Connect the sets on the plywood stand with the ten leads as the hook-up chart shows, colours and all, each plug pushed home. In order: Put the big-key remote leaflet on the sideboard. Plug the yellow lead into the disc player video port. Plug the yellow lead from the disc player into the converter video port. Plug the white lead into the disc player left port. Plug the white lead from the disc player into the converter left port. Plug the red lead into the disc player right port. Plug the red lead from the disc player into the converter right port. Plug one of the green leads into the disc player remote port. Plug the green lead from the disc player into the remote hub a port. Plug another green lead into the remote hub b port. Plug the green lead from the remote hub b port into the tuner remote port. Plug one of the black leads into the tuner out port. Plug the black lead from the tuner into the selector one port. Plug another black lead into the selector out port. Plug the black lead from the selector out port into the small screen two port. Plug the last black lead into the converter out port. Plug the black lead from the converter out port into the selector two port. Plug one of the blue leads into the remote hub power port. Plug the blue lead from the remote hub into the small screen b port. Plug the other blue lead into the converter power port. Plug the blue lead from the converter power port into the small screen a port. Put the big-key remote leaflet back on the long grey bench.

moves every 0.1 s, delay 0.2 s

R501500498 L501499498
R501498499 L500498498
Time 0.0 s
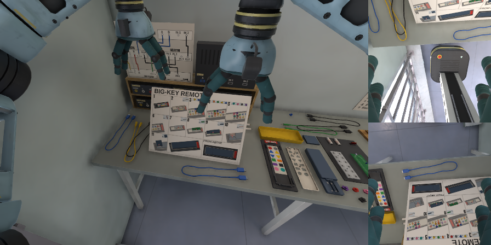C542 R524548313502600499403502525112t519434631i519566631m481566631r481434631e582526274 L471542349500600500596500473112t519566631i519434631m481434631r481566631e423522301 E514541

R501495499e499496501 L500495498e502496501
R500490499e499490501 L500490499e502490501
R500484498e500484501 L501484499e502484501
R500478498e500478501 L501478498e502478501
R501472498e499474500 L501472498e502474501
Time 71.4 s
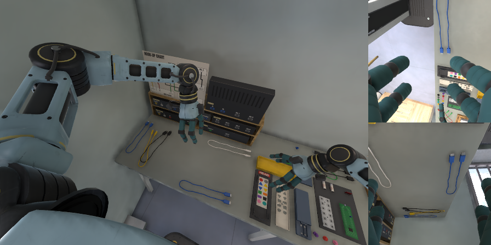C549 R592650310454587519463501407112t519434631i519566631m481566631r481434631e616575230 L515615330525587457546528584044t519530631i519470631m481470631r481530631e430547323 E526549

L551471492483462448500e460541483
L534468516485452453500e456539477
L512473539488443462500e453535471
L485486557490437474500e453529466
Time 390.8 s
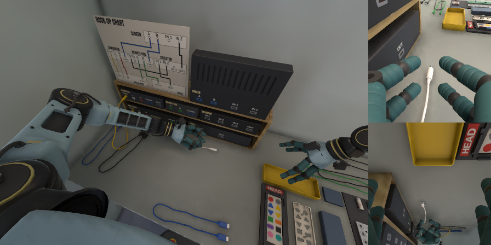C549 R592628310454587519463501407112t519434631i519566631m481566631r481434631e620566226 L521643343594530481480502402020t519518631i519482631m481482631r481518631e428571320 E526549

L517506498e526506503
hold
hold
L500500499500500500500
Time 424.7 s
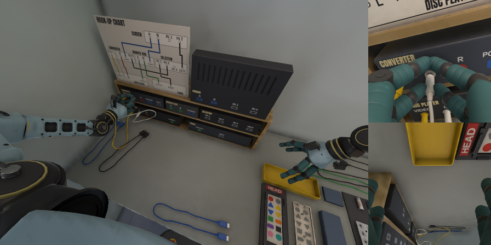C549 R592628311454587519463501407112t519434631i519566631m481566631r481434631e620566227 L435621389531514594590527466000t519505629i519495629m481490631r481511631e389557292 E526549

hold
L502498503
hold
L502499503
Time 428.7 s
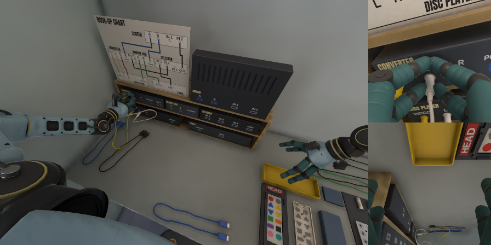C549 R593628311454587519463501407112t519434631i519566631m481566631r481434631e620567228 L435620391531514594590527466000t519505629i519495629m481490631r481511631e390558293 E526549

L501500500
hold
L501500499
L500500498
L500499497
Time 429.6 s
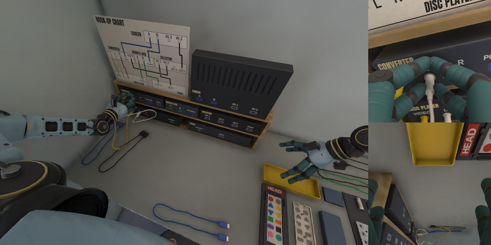C549 R592628311454587519463501407112t519434631i519566631m481566631r481434631e620566227 L435620390531514594590527466000t519505629i519495629m481490631r481511631e389557291 E526549

hold
hold
L500498498
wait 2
L500499498
Lt500480488i500530477m500536475r500464475
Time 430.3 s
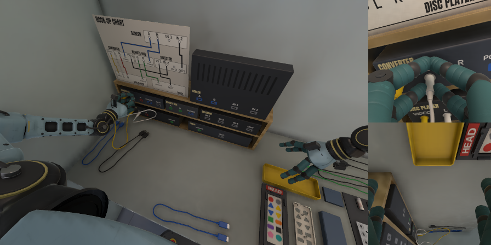C549 R592628310454587519463501407112t519434631i519566631m481566631r481434631e620566226 L435620389531513594590527466000t519505629i519495629m481490631r481511631e389557291 E526549

Lt500490494i500518488m500524486r500476486
Lt500505500i500498499m500503497r500496497
Lt500513502i500487502m500492500r500506500
Li500487502m500492500r500507500
Lm500492500r500507500
Lm500496500r500504500
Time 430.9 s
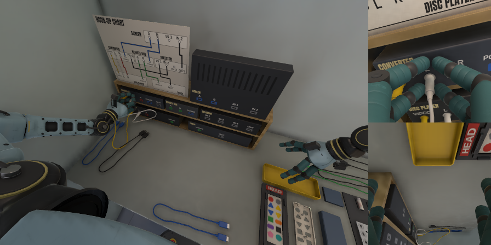C549 R592628311454587519463501407112t519434631i519566631m481566631r481434631e620566227 L435620390531513594590527466007t519513630i519490630m481486631r481514631e389557291 E526549

Lm500499500r500501500
hold
Lm500501500
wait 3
L498490495499500499500
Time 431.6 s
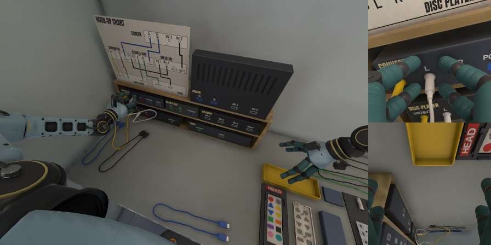C549 R592628311454587519463501407112t519434631i519566631m481566631r481434631e620566227 L435620390531514594590527466020t519518631i519482631m481482631r481519631e389557291 E526549

L496482490497501499500
L492472482495501497500
L489467474494502496500
L489467463492503495500
L490471454490504494500
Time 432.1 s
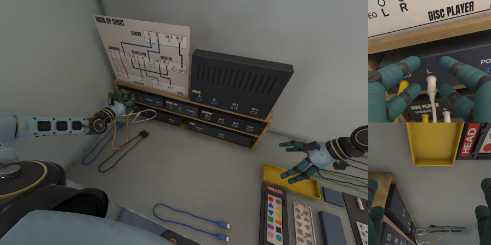C549 R592628311454587519463501407112t519434631i519566631m481566631r481434631e620566227 L434616387532516593590525465020t519518631i519482631m481482631r481519631e387554287 E526549

L493476448489505493500
L496482446489505493500e493473449
L500488448491506494500
L503494450494508495500
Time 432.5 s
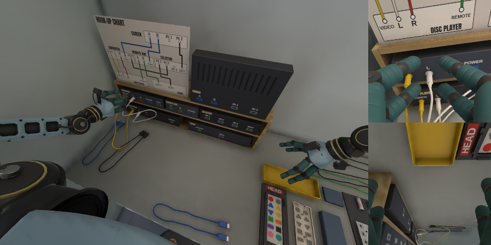C549 R592628311454587519463501407112t519434631i519566631m481566631r481434631e620566227 L430606372537524590590514459020t519518631i519482631m481482631r481519631e382542268 E526549

L508499450495509497500
L513502449496510498500
L519503447497510498500
L523504448497510498500
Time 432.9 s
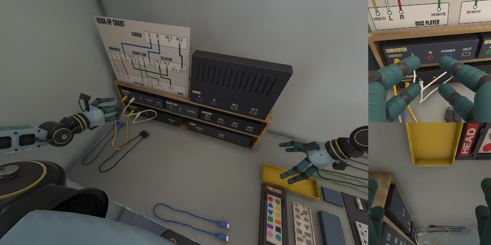C549 R592629311454587519463501407112t519434631i519566631m481566631r481434631e620567227 L432605356544529585588506452020t519518631i519482631m481482631r481519631e382536257 E526549

L523504455497509498500
L521505464498507499500
L514504477
L508502488
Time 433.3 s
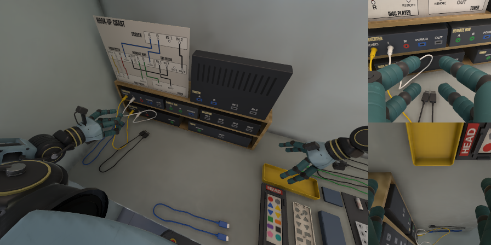C549 R592629311454587519463501407112t519434631i519566631m481566631r481434631e620567227 L438606342552530580583504445020t519518631i519482631m481482631r481519631e384531254 E526549

hold
hold
hold
hold
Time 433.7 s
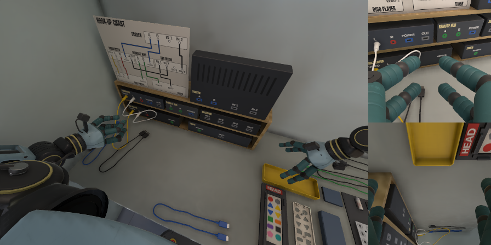C549 R592629311454587519463501407112t519434631i519566631m481566631r481434631e620567227 L441607336555531578581503442020t519518631i519482631m481482631r481519631e384530253 E526549

E494500
E475500
E446500
E413500
E384500
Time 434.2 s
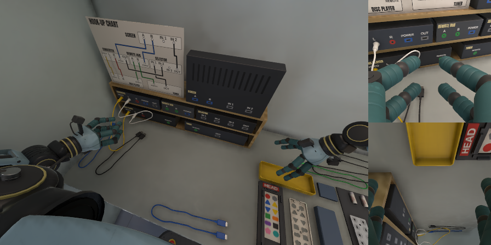C549 R588629316453587517469501405112t519434631i519566631m481566631r481434631e620567234 L435607333550531581584503446020t519518631i519482631m481482631r481519631e383530246 E522549

E362500
E349500
E346500
E352500
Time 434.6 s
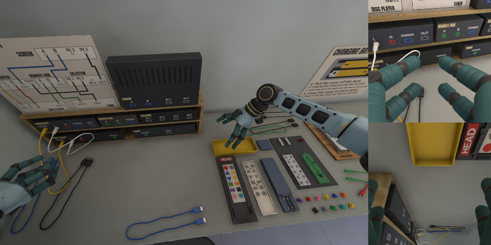C549 R534629347451587492519501402112t519434631i519566631m481566631r481434631e602567291 L393607288505531595600503494020t519518631i519482631m481482631r481519631e389530187 E493549

E368500
E393500
E424500
hold
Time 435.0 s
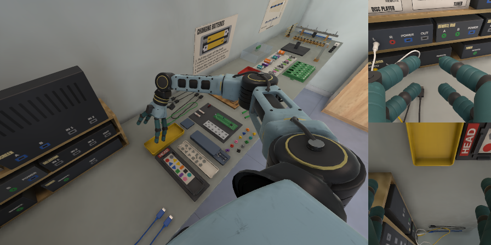C549 R457629344465587464573501432112t519434631i519566631m481566631r481434631e545567339 L378607213448531580584503554020t519518631i519482631m481482631r481519631e435530130 E457549

hold
hold
hold
hold
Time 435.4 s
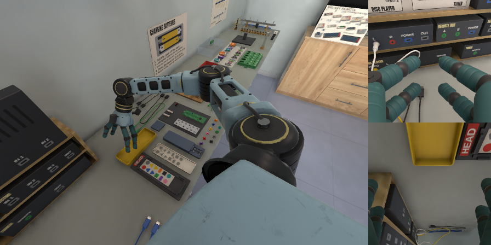C549 R435629334473587458585501447112t519434631i519566631m481566631r481434631e522567346 L384607189433531568572503569020t519518631i519482631m481482631r481519631e455530119 E446549

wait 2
R506496502500504500500t500501500i500499500m500499500r500501500
R512491504501508499500t500506502i500491503m500491503r500509503
R520485508501514499500t500504500i500496500m500496500r500504500
R526480511501518499500t500510499i500491499m500491499r500509499
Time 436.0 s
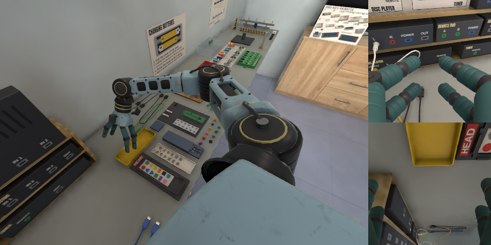C549 R436628334472587459583501445112t519436632i519564632m481564632r481436632e524566346 L384607189433531568572503570020t519518631i519482631m481482631r481519631e456530118 E446549

R530478513501521498500t500504501i500493502m500493502r500507502
R531478514501523498500t500513503i500478503m500478503r500522503
R532480515501524497500t500503499i500494499m500494499r500506499
R533481517501524498500t500506498i500497497m500497497r500503497
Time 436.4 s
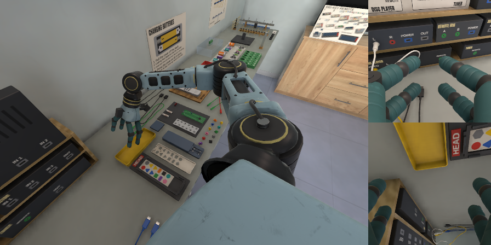C549 R444621338465588468569501428092t519445633i519552634m481552634r481448634e537562347 L384607189433531568572503570020t519518631i519482631m481482631r481519631e456530118 E446549

R534483518501523498500t500504498i500499497m500499497r500501497
R535484519501523498500t500501500i500499499m500499499r500501499
R535487519502523497500t500512500i500481499m500481499r500519499
R535490518502524497500t500509500i500492500m500492500r500508500
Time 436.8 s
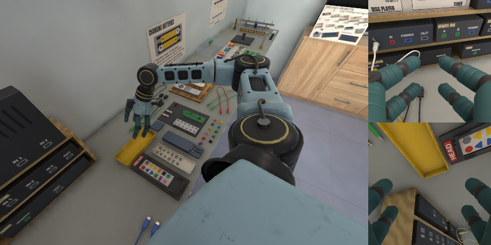C549 R453616343461589478551501414080t519451631i519547631m481547632r481453631e547559346 L384607189433531568572503570020t519518631i519482631m481482631r481519631e456530118 E446549

R536495518501524497500t500510499i500496499m500496499r500504499
R537498518500524498500i500498500m500498500r500502500
R538500519500523498500t500504500
R538501519500523499500t500505500i500489499m500489499r500511499
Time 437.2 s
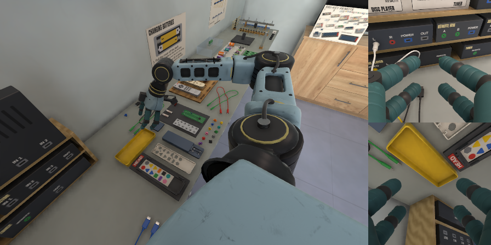C549 R465614350459591492523501403060t519462631i519538631m481538631r481462631e561554341 L384607189433531568572503570020t519518631i519482631m481482631r481519631e456530118 E446549

R539502519500524498500i500496500m500496500r500504500e530493481
R539502519500524498500t500507499i500490498m500490498r500510498e528494480
R539502519500524498500t500503500i500499500m500499500r500501500
R539502519499524499500t500505499i500492499m500492499r500508499
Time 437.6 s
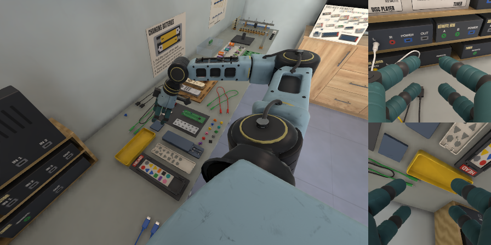C549 R475614356459591501500501400049t519467631i519531631m481531631r481469631e569551336 L384606189433531568572503570020t519518631i519482631m481482631r481519631e456530118 E446549

R539502519499524499500t500500501i500501501m500501501r500499501
R539503519499524499500t500504500i500494500m500494500r500506500
R539503519500524498500t500502501i500501501m500501501r500499501e519494481
R540504519500524498500t500504499i500494499m500494499r500506499
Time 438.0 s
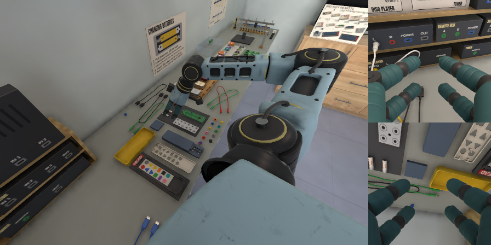C549 R486614363462592511473501404040t519471631i519527631m481527631r481473631e577548330 L384605189433531568572503570020t519518631i519482631m481482631r481519631e456529119 E446549

R538505519500524498500t500501500i500500501m500499500r500500501
R537506519500524498500t500504499i500493499m500493499r500507499
R536506520500524498500t500502500i500500501m500500501r500500501
R536506520500524499500t500504499i500494498m500494499r500506498
